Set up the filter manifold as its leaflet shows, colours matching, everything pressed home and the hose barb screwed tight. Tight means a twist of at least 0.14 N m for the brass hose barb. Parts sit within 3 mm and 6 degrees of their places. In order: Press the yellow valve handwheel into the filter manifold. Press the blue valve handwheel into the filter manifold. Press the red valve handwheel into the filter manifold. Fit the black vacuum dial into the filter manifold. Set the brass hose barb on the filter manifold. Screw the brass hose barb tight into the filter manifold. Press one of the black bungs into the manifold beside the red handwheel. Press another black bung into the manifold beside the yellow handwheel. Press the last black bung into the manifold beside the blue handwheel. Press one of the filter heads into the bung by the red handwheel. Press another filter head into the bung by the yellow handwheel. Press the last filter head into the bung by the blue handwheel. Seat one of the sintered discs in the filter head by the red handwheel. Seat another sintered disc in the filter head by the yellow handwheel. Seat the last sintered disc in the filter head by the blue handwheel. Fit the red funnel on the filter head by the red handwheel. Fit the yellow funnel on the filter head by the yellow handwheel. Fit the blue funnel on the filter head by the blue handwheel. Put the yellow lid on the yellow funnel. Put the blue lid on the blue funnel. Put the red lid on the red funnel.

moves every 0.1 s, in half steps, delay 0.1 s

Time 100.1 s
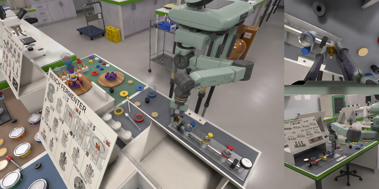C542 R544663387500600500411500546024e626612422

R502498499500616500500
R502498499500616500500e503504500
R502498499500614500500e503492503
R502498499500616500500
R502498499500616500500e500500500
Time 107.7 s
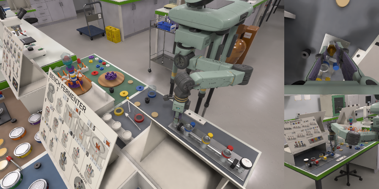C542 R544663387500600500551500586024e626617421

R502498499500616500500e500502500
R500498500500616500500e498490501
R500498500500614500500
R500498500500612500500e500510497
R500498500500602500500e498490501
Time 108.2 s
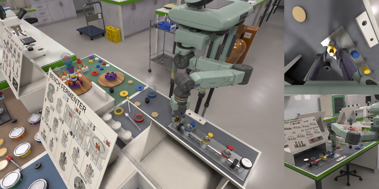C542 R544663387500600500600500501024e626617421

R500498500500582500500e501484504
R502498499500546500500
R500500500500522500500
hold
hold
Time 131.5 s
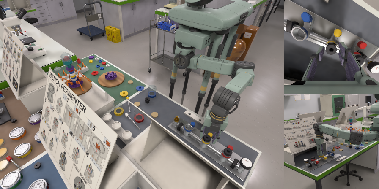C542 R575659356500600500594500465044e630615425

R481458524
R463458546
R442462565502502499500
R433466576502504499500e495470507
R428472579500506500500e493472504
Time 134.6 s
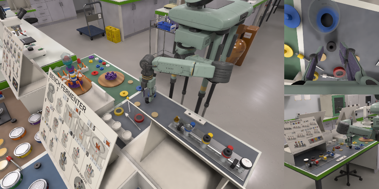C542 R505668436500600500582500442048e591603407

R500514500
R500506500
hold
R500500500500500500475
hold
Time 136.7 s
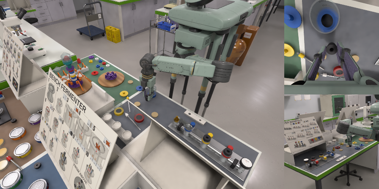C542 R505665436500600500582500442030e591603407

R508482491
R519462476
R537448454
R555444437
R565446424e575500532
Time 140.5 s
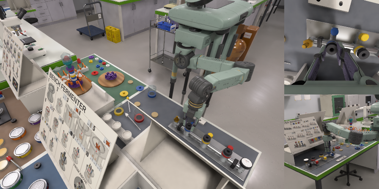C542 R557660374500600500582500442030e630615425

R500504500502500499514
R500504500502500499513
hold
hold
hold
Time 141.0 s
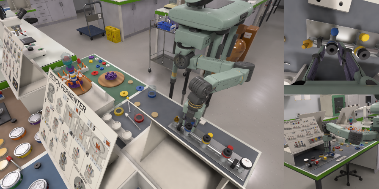C542 R557660374500600500582500442042e629615424

hold
R500496500
R499480498
R493462501498500501522
R471448508498494501500
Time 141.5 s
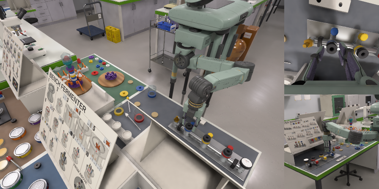C542 R556658373500600500582500442044e629614424

R446444516500490500500
R420450519502486499500
R403460520500484500500
R393476520500484500500
R389490519500484500500
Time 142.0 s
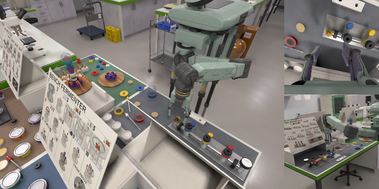C542 R538645378500600500587500452066e619605419

R387502517500482500500e418476466
R389506513500482500500
R389504513500482503500
R390502510500484503500
R390502507498484501500
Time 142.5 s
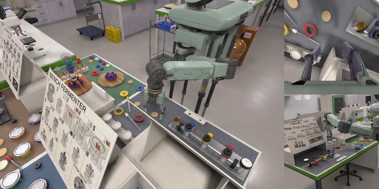C542 R509645382500600500594500466066e596600410

R387504504498484501500
R386510500498482501500
R387514497498482501500
R391520496498484501500
R395526495498484501500
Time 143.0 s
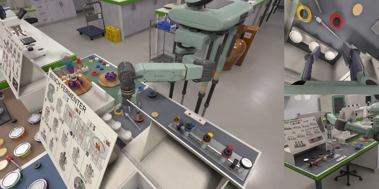C542 R480647382501600500598500481066e568600406

R412536494498486501500
R434544495498488501500
R463542496
R483534498
R496518498
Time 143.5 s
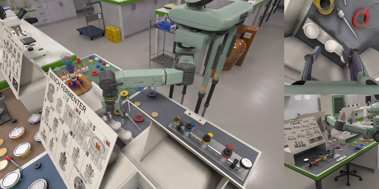C542 R462657382501600500600499491066e548606406

R499506498
hold
hold
R501508494
R501514489
R500522490
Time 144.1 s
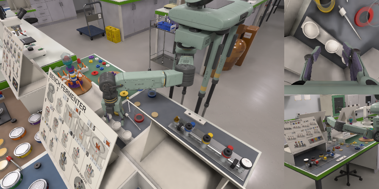C542 R462659381500600500600500490066e548606406

R499526496501498502500
R500528500
R503526500500500500500
R502520499
R502514499
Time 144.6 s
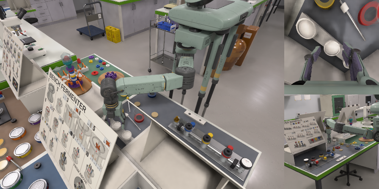C542 R462665380500600500600500491066e549610405

hold
R500502500
hold
R500500500500500500475
hold
hold
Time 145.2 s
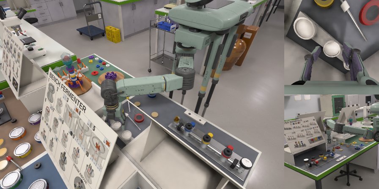C542 R462667380500600500600500491065e549610405

hold
hold
hold
hold
hold
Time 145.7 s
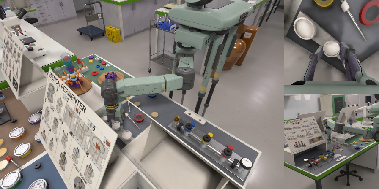C542 R462667380500600500600500491048e549610405

R500492500500500500490
R500478500
R498464501
R500456500
R501464502
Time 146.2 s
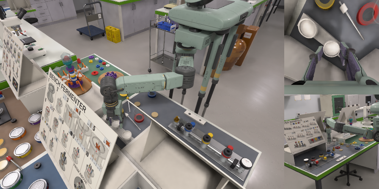C542 R462660380500600500600500491048e548608406

R501480502
hold
hold
hold
hold
R513484500
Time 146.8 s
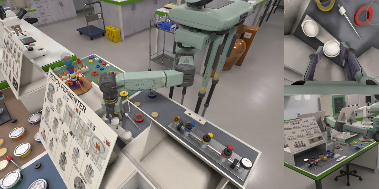C542 R462658380500600500600500491048e548606406

R532466497
R561450496
R584444496
R597444493502498499500
R600448493
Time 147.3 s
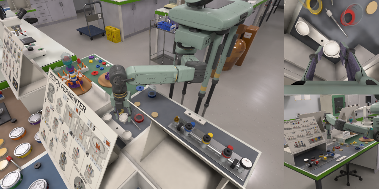C542 R476647379499600499600501491048e560601406

R603452493502498499500
R606456491e592472518
R609462488502498499500
R611468487
R613478477502496499500
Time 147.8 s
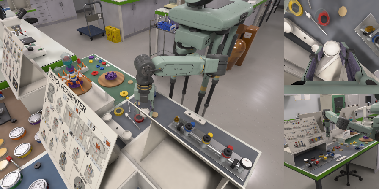C542 R503636377499600499600501493048e583594409

R613490467
R610502454502496499500
R603506446
R601500443
R602492448499498498500
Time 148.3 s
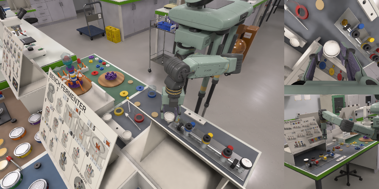C542 R531635366499600500600501495048e603596414

R603488449499496498500
R603490449500496500500
R604498451e532502517
R606504450499496498500
R601510453
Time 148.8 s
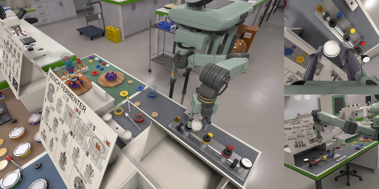C542 R558633353499600501600501497048e613598419

R601516453
R600520455
R600524457500498500500
R583532463
R567538468
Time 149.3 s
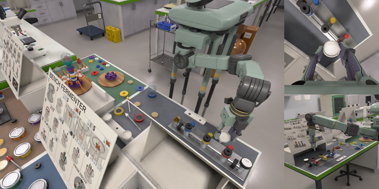C542 R584638341499600501600501499048e619602420

R540536480
R521530491
R506518498499500498500
hold
hold
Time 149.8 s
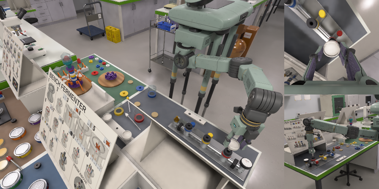C542 R592645338500600500600500499048e621606420

hold
hold
hold
R497498500
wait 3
R503506500
R503512500
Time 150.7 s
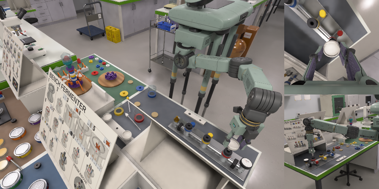C542 R591645338500600500600500500048e621606420

R503514500
R500516500
R500522500
R501528502
R501528502
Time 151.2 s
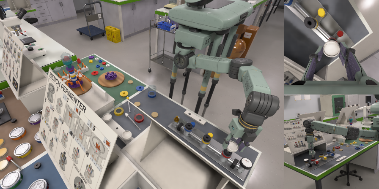C542 R592649338500600500600500500048e622608420

R500524500
R500518500
R500514500
hold
hold
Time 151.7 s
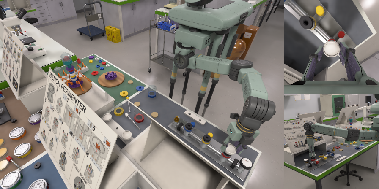C542 R592654338500600500600500500048e623611421

R500502500
R500500500500500500515
R500500500500500500514
hold
hold
hold
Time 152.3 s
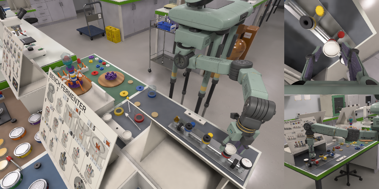C542 R592654338500600500600500500062e624611421

hold
R500496500
R498480501
R495462504500500500504
R477450513
R456446525
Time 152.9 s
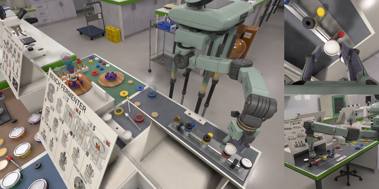C542 R592650338499600500600501500063e623609421

R429446537500502500500
R415450544500504500500
R401462547502504499500
R397474548502506499500
R395490545501506502500
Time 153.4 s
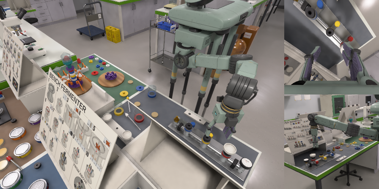C542 R573638348500600500600500498066e620601421

R393502543501508502500
R392510545501508502500
R397512545500508500500
R397510551501510502500e463490484
R401506553501510502500e460490483
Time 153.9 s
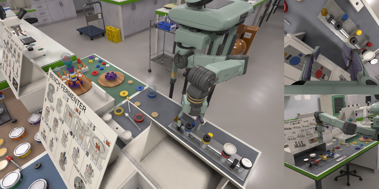C542 R546638359501600500600499491066e612600417

R401504555501510502500e456494481
R399504554500510500500e449496479
R400502548500508500500e442492480
R396502546501508502500e434492479
R398506537501508502500
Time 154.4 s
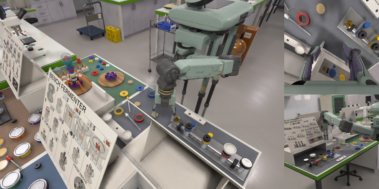C542 R520639373501600500598499482066e599597412

R392512526501508502500
R389520503498508501500
R392530482498506501500
R404538462498506501500
R420546449
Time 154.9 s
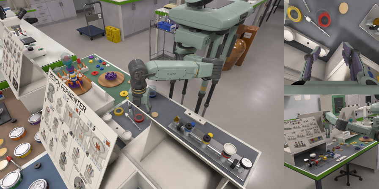C542 R492643377500600500597500476066e576599406

R440550451498502501500
R459552459
R477546472
R492536484
R499520493
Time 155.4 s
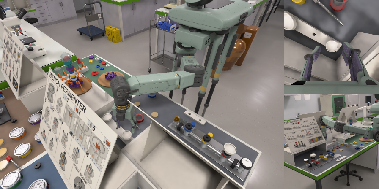C542 R477655367500600500597500474066e558607404

hold
hold
hold
hold
R501506494
R501516492
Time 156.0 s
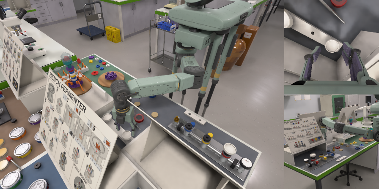C542 R477658366500600500597500474066e558608404

R501524492
R500528497
R500528500
R500528500
R500522500
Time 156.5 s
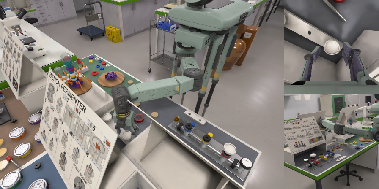C542 R477664365500600500597500474066e559611403

R500514500
R500506500
hold
R500500500500500500474
hold
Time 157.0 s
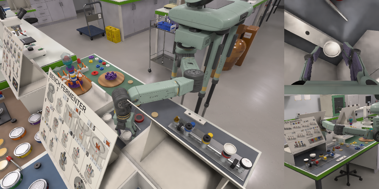C542 R477667365500600500597500474066e559612403

hold
hold
hold
hold
hold
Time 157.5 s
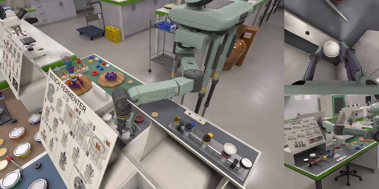C542 R477667365500600500597500474048e559612403

hold
R500498500
R500486500500500500490
R500472500
R500460500
R500460500
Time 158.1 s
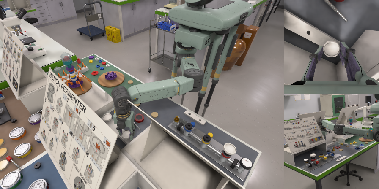C542 R477664365500600500597500474048e559611403

R498474501
hold
R500498500
hold
hold
hold
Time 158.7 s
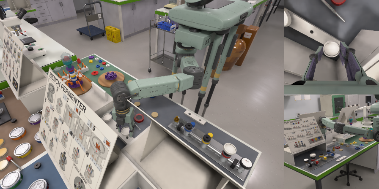C542 R477658365500600500597500474048e558608404

R512482508
R528464518
R552448532
R572446544503502500500
R586446548
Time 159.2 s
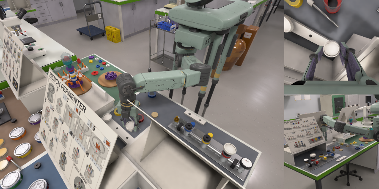C542 R485651370500600499597500474048e565604404

R596448545502502499500
R606452538502504499500
R609458530e598476531
R615464514503504497500e596482535
R615470502502504499500e590492535
